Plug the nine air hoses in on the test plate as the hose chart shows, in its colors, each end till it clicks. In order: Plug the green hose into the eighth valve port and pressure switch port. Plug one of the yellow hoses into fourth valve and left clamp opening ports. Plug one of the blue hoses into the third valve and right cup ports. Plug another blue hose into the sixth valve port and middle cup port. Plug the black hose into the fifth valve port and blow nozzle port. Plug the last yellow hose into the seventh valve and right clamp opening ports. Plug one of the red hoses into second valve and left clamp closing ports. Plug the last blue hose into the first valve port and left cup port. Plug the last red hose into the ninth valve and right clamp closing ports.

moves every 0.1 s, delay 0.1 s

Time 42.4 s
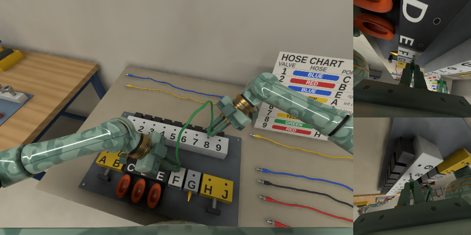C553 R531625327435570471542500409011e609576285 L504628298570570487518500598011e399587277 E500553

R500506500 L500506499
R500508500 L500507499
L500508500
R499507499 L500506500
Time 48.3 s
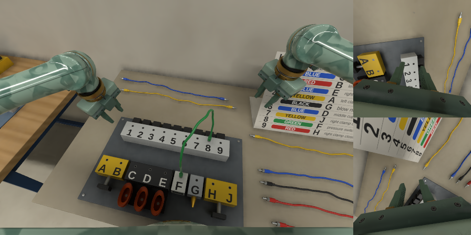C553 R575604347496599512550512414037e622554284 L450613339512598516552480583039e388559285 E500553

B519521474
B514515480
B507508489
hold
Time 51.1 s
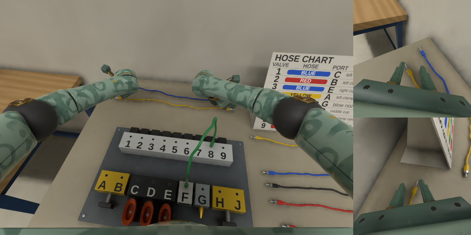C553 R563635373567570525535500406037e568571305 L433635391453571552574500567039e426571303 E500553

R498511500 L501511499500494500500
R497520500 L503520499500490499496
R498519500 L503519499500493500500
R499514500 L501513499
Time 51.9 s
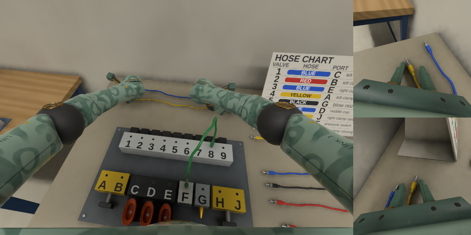C553 R562644373567570525535500406037e560574303 L433644391448571547567500574037e440574303 E500553

R500500500
R500500500500500500464 L500500500500499500463
hold
hold
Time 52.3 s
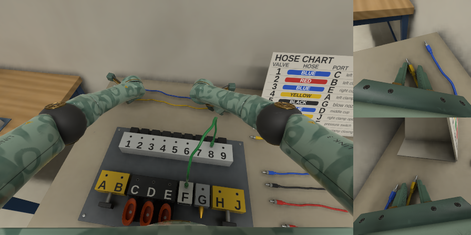C553 R562644373566571525535500406011e559574303 L434644391448571547567500574011e441574304 E500553

L498499499
hold
hold
R502499499
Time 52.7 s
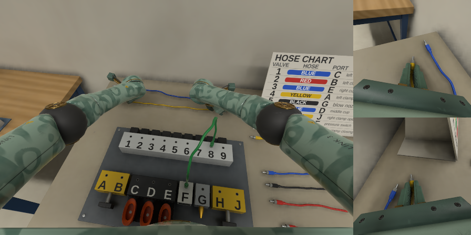C553 R562644373566571525535500406011e559574303 L434644391448571547567500575011e441574303 E500553

hold
hold
hold
R501488499500500500500 L498486499500500500500
R501476499500499501500 L500473497499499499500
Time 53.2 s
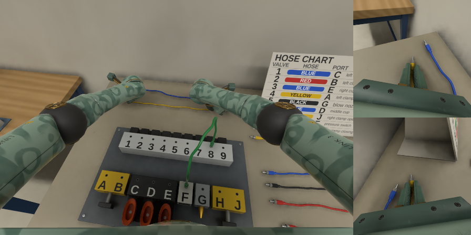C553 R562643373566571525535500406011e561574304 L434642391448571547567500574011e438574303 E500553

R501473499501497505500 L505465490497496497500e472486504
R500477499501494508500 L510463484495493496500
R499487498502492511500e539490499 L515469477493491494500
R497497497502491514500 L518477473492489492500
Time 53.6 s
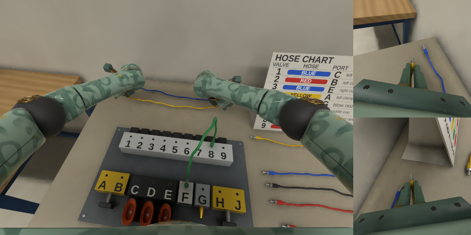C553 R561634373558576530541505409011e578570304 L437629386449576540562500579011e428569305 E500553

R494505496501491515500 L517485471491488491500
R492508494501491516500 L517490469490489490500
R490508493500492516500 L516493467491489489500
R488507491499492516500 L515494465492489488500
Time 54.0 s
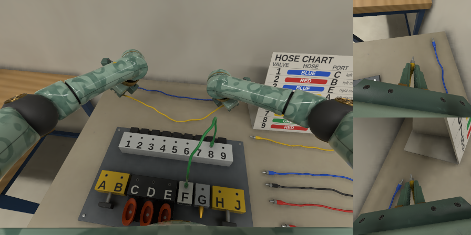C553 R558636371535586538550517415011e590570300 L445623373456587522548503588011e425569304 E500553

R485506489497492516500 L512495463492490487500
R483504488496492516500 L510495461492491486500
R481501487495493516500 L508495460493492485500
R479499485494494516500 L506496459493493485500
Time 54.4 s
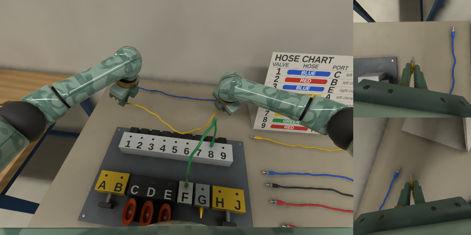C553 R552639366509593536555526420011e598571296 L450621357472596508536503593011e415571299 E500553

R476496484492494515500 L503496459494493485500
R475495483491494515500 L501497459494493484500
R474493482490495514500 L499497458495494483500
R474492482490495514500 L497497459496495483500
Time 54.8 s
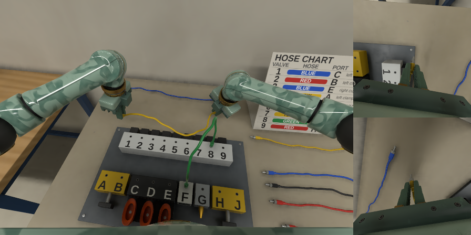C553 R541637359485596525555529422011e600571295 L452620340495600499528503596011e400573290 E500553

R472490481489496513500 L496497460497495483500
R471489480487496512500 L495496461497495482500
R470486479487497512500 L494495462498495482500
R468484479486497511500 L493495463498495482500
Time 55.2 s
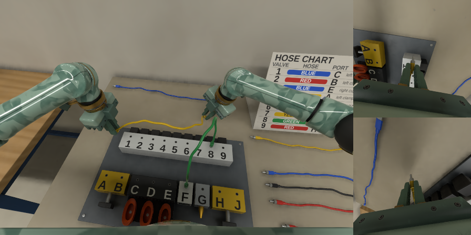C553 R529632351466594507555526420011e598572296 L450619323521598496521500598011e385574273 E500553

R467481477486497510500 L493494465498496483500
R465479475486498510500 L493493467498496483500
R464477473485499510500 L493492469498496482500
R462476472484499509500 L494492471498496482500
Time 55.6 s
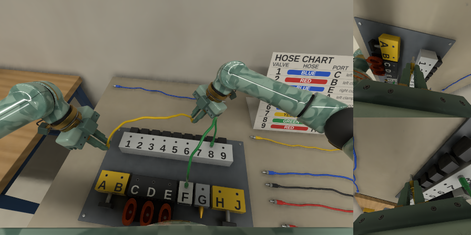C553 R512622339450585484554516417011e592571299 L446616307548588496513498599011e373567254 E500553

R462478472484499508500 L495495474498496483500
R464483473485499507500 L495500477498496485500
R470495476488499506500 L496510481498497487500
R477507481491500505500 L498520486498498490500
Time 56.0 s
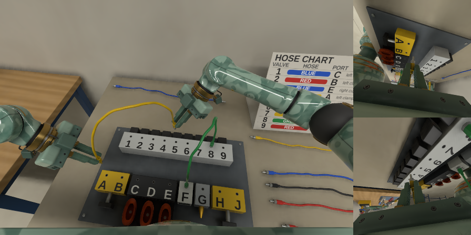C553 R497616328442574466554503416011e585573301 L445617297567574497506498600011e367556243 E500553

R486515489494500503500 L499523492499499494500
R495518496 L499521496499499498500
R499512499499500501500 L500513498
L501504499500500500500
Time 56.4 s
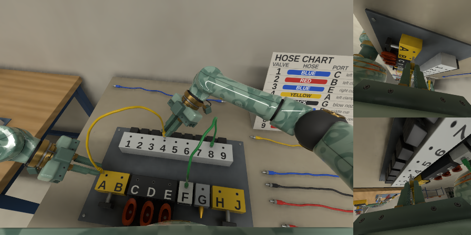C553 R493622325440571462554500416011e581577300 L444625295571570497505500600011e368560240 E500553

hold
hold
hold
hold
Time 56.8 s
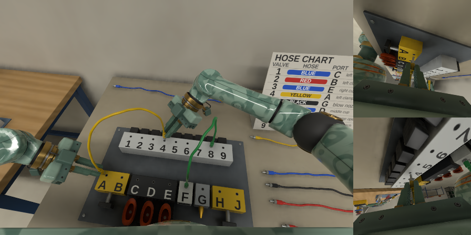C553 R493622325440570462554500416011e581577300 L444626295571570497505500600011e368560241 E500553

hold
R501499500 L500499500
hold
L500500500
L500500500
hold
R499500499 L501500500
R497501498 L502502499
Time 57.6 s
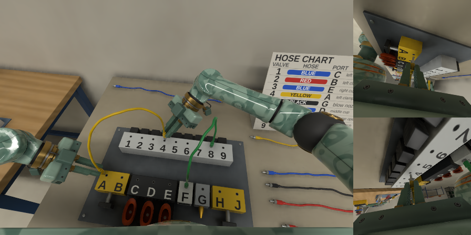C553 R493622325440570462554500416011e581577300 L444626295571570497505500600011e368561241 E500553

R497501498 L502502499
R498500499
hold
hold
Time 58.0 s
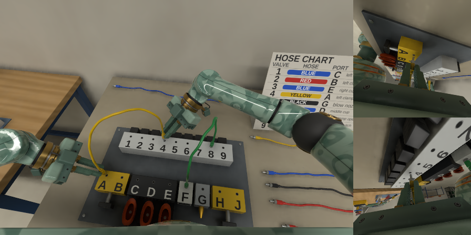C553 R492622324440570462554500416011e580578300 L445626295571570497505500600011e368561241 E500553

hold
R500501500 L500501500
R500504500 L500504500
R501506500 L500506500
R501506500 L500507499
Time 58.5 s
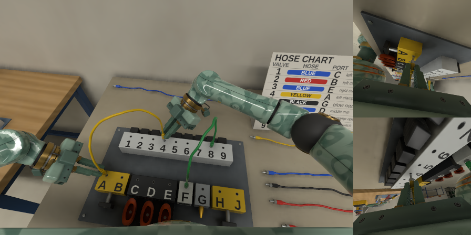C553 R492624325440570461554500416011e580578299 L445628295571570497505500600011e369563241 E500553

R500507500 L500506499
R499508499 L499507500
R499505499 L499506500
R499505499 L499504500
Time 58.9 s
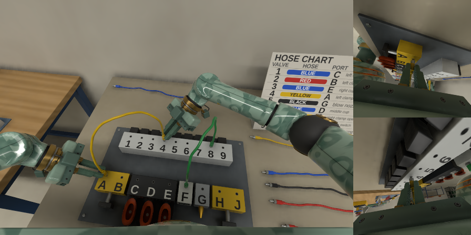C553 R492626325440570462554500416011e579579299 L445630295572570497505500600011e369564241 E500553

R499506499 L499505500
R499507499 L499505500
L499505500
R499506499 L499505500
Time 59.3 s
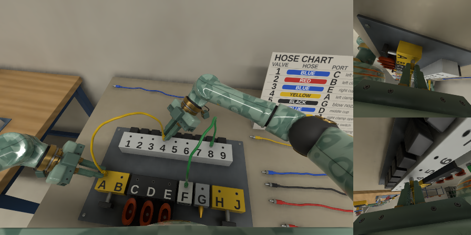C553 R492627325440570461554500416011e579580299 L445631295572569497505499600011e369565241 E500553

R499506499 L499505500
R499506499 L499505500
R499507499 L499505500
R499508499 L499506500
